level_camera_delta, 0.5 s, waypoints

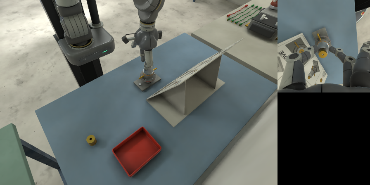R 32 485 551, -1 100 0, -25 -1 97, 35, tips 0 -31 176, 30 123 159, 0 28 178, -30 124 158. Camera 631, 0 80 60, 100 -1 0

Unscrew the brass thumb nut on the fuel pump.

R507500499500545500501t500500500i500503498m500500500r500501499
